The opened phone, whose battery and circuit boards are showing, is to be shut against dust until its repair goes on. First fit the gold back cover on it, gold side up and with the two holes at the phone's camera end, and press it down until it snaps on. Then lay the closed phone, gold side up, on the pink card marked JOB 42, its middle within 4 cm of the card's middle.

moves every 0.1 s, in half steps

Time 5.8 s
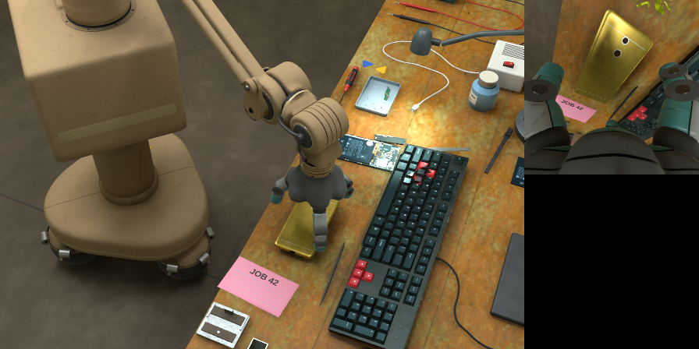C548 R519751450500600500591500459129t500425620i565537620m435537620e455658525

R501508502
R501510502
R501510502
R500510500
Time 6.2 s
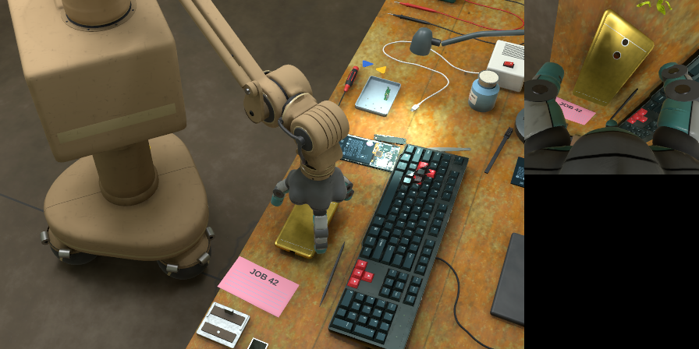C548 R520753450500600500591500459129t500425620i565537620m435537620e455659525

R501512502
R501512502
R501510502
R500510500
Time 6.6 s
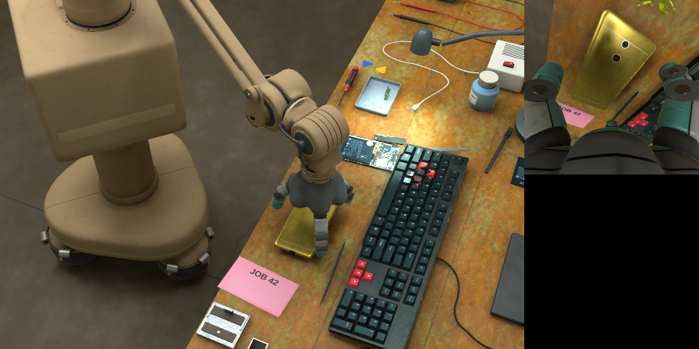C548 R520756450500600500591500459129t500425620i565537620m435537620e456661524

R501510502
R501512502
R501512502
R500512500
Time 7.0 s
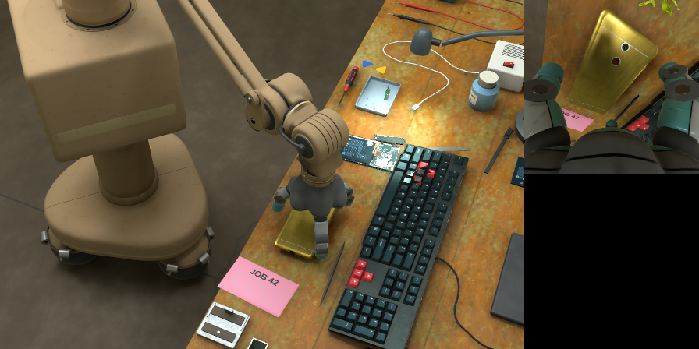C548 R520758450500600500591500459129t500425620i565537620m435537620e456662524

R500510500
R498510501
R498510501
R501510502
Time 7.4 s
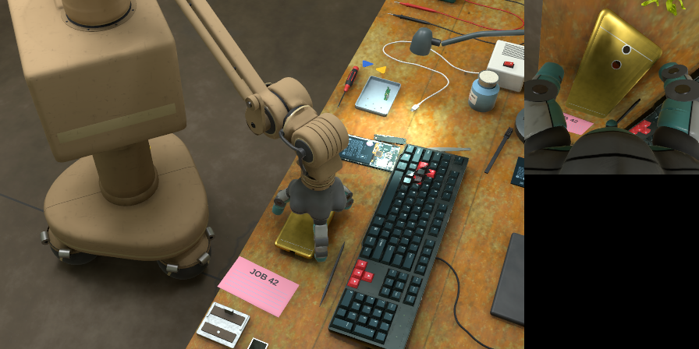C548 R520761450500600500591500459129t500425620i565537620m435537620e456663524

R501512502
R500512500
R500508500
R500504500
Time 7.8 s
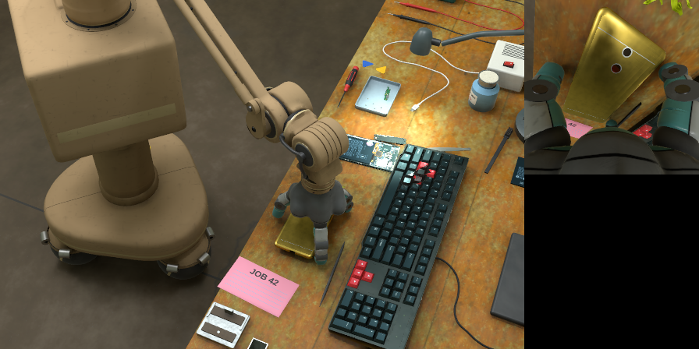C548 R520763450500600500591500459129t500425620i565537620m435537620e457665523

hold
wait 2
Rt500502500i498499500m502499500
Rt500504500i496498500m504498500
Rt500504500
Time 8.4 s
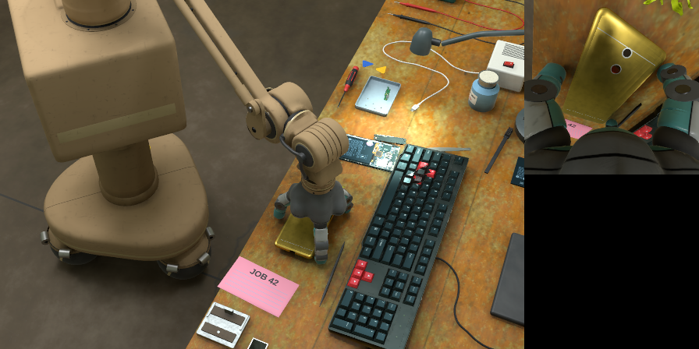C548 R520763451500600500591500459124t500427620i562536620m438536620e457665523

Rt500504500i497498500m503498500
Rt500504500i497498500m503498500
Rt500504500i497498500m503498500
Rt500504500i497498500m503498500
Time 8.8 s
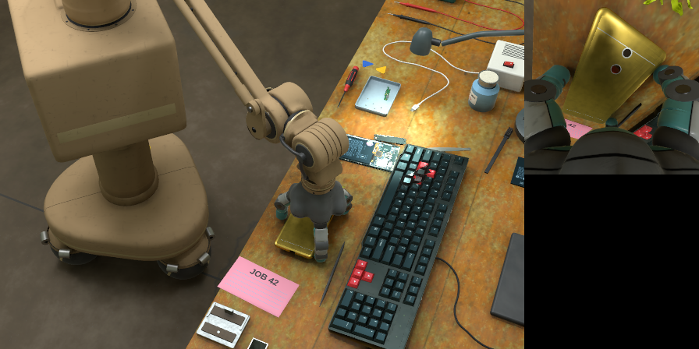C548 R520763451500600500591500459114t500433620i558534620m442534620e457665523

Rt500504500i497498500m503498500
Rt500504500i497498500m503498500
Rt500504500i497498500m503498500
Rt500504500i497498500m503498500
Rt500499500i496498500m504498500
Ri501500500
Rt500499500i501500500m499500500
Rt500504500i497498500m502499500
Rt500507500i492496500m506496500
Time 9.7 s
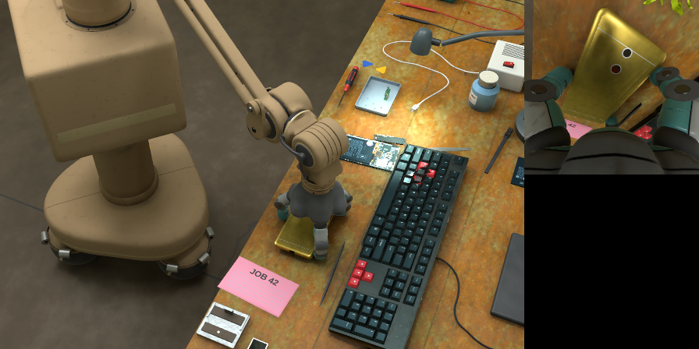C548 R520763451500600500591500459107t500435620i555532620m446531620e457665523

Rt500509500i490494500m509495500
hold
Rt500510500m509495500
Rt500509500
hold
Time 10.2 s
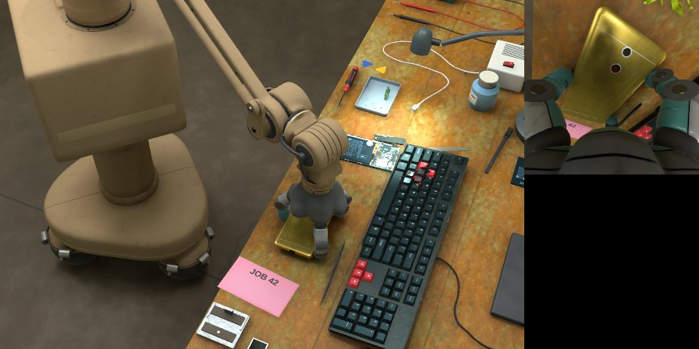C548 R520763451500600500591500459100t500436619i550529620m449530620e457665523

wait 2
Ri496497500m507494500
Rm507494500
Rm507494500
Ri497497500m507494500
Ri497497500m507493500
Ri497497500m506493500
Ri497497500m506493500
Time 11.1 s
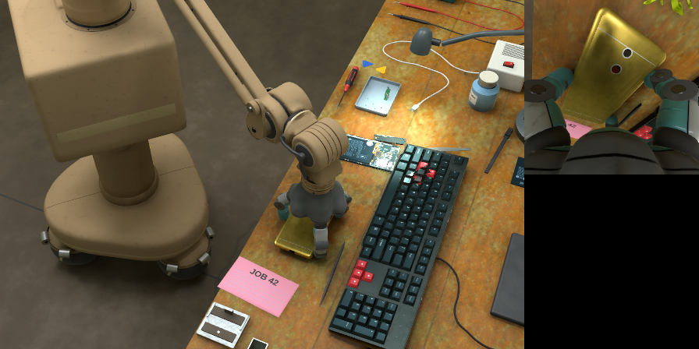C548 R520763451500600500591500459098t500436619i549528620m449529620e457665523

R498498501i497497500m505493500
R498496501i497497500m504493500
R500492500i497497500m504493500
R500490500t500510501i497497500m504493500
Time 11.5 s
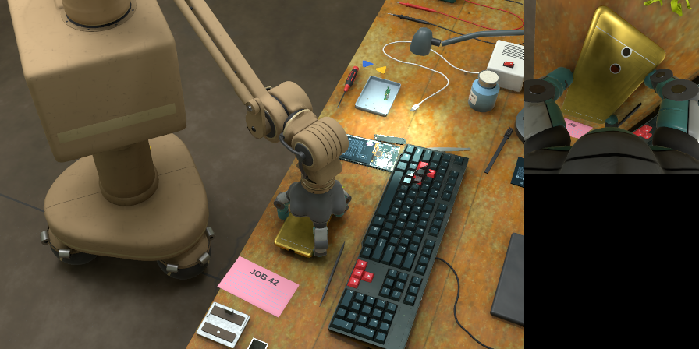C548 R520763451500600500591500459098t500436619i549529620m450529620e457665523

R500488500i497496500m503493500
R501486502500502500500i497496500m503493500
R501482502i498496500m503493500
R501480504500504500500i498496500m503493500
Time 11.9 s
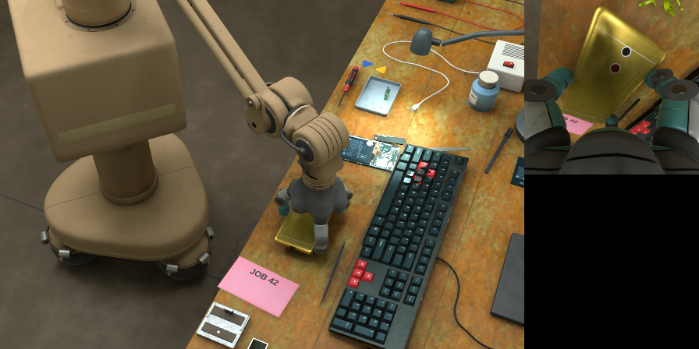C548 R521760451500600501591500458098t500436619i550529620m451529620e456663524

R502478506500506500500i498496500m502493500
R505478511500508500500i498496500m502493500
R507480514500512500500i498495500m502493500
R508480519500516500500i498495500m502493500
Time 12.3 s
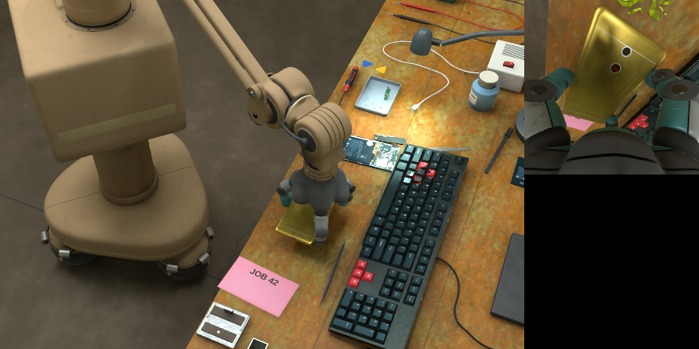C548 R521756453500600500588500452098t500436620i550529620m451528620e456659526

R510482522500520500500i498495500m502493500
R513484525500522500500i498495500m502494500
R514486527500524500500i498495500m502494500
R515486529500526500500i498494500m502494500
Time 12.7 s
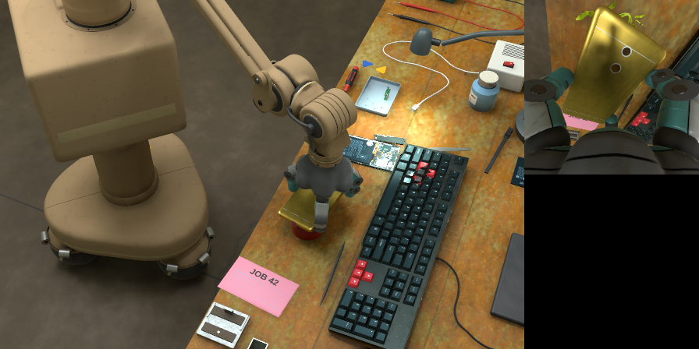C548 R524753458500600500580500439098t500437620i550529620m451528620e457656528

R515488533500528500500i498494500m502494500
R517490535500528500500i498494500m502494500
R517492535500530500500i498494500m501494500
R517492535500532500500i498494500m501494500
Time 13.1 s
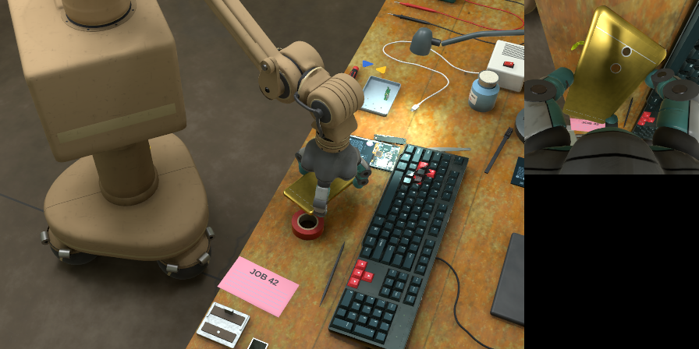C548 R527751464500600500565500424098t500437620i550529620m451528620e458652532

R519492538500532500500i498494500m501494500
R520494540500532500500i498493500m501494500
R519496538500534500500i498493500m501494500
R519498538500534500500i498493500m501494500
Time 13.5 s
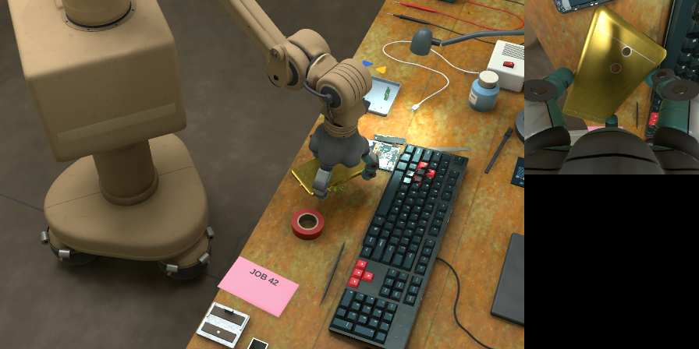C548 R531750472500600500546500411098t500437620i550529620m451528620e460650536

R519498538500534500500i498493500m501494500
R520500537500532500500i498493500m501494500
R520502537502532499500i498493500m501494500
R518502536502532499500i498493500m501494500
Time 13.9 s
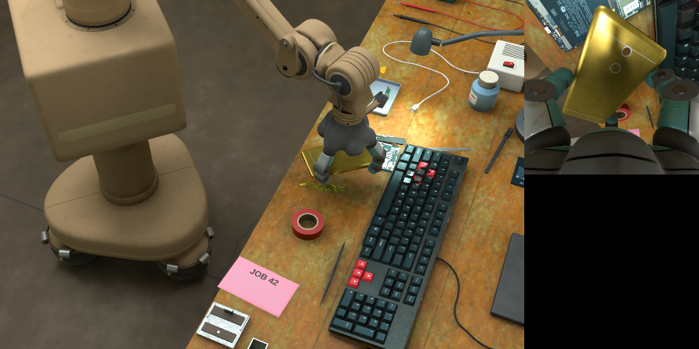C548 R535750480500600500523500403098t500437620i550529620m451528620e462648539

R517502539500532500500i498493500m501494500
R516504538500532500500i498493500m501494500
R517506535500530500500i498493500m501494500
R517506532500528500500i498493500m501494500
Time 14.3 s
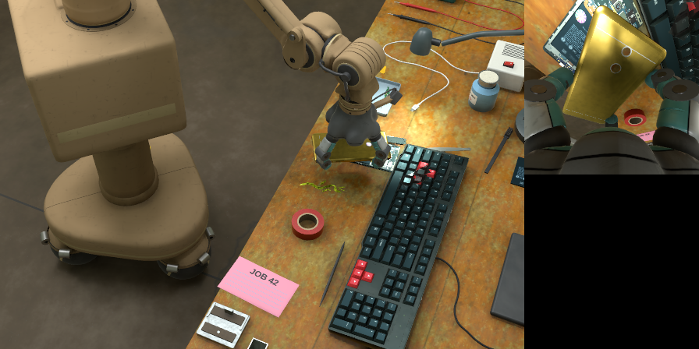C548 R539751487500600500501500400098t500437620i550529620m451528620e464647542

R516506530500528500500i498493500m501494500
R514508531500526500500i498493500m501494500
R513510530500524500500i498493500m501494500
R514512527500522500500i498493500m501494500
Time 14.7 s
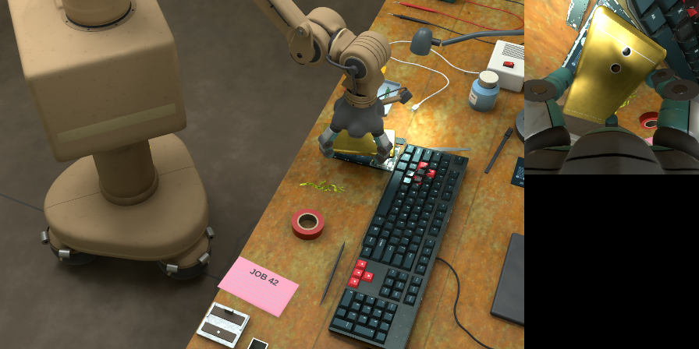C548 R542753494500600500482500402098t500437620i550529620m451528620e466648545

R513514523502520499500i498493500m501494500
R511516519502518499500i498493500m501494500
R507516514500514500500i498493500m501494500
R505518511500510500500i498493500m501494500
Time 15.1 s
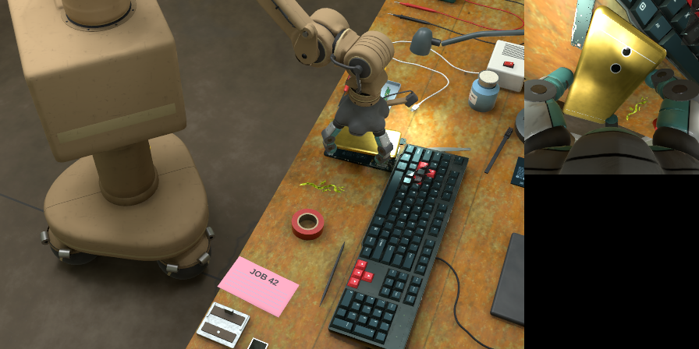C548 R544756498500600500469500405098t500437620i550529620m451528620e467649546

R503518508500506500500i498493500m501494500
R502516506500504500500i498493500m501494500
R502514503500502500500i498493500m501494500
R501512502i498493500m501494500
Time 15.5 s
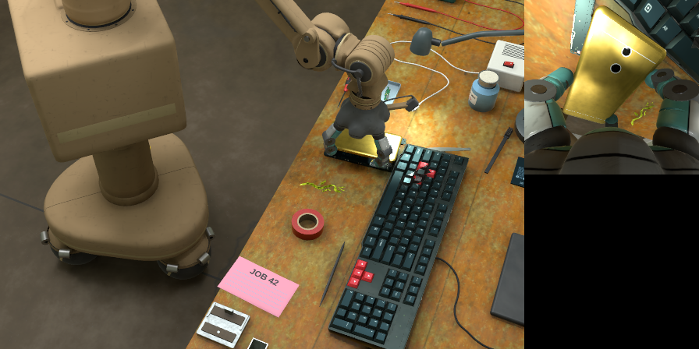C548 R545760499500600500466500406098t500437620i550529620m451528620e469652546

R500510500i498493500m501495500
R498506501i498493500m501495500
R498504501i498493500m501495500
Ri498493500m501495500
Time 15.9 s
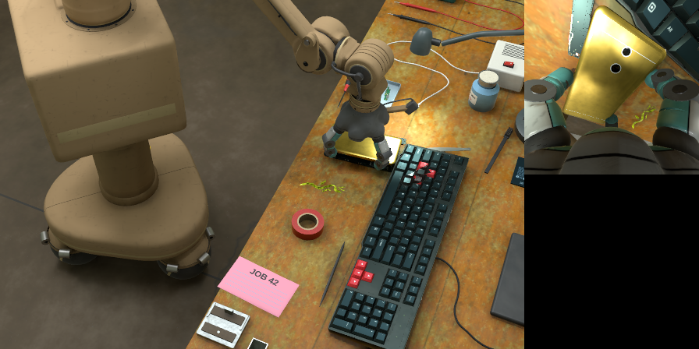C548 R545761499500600500466500406098t500437620i550529620m451528620e469653546

Ri498493500m501495500
Ri498493500m501495500
Ri498493500m501495500
Ri498493500m501495500
Ri498493500m501494500
Ri498493500m501494500
Ri498493500m501494500
R500500500i498493500m501494500
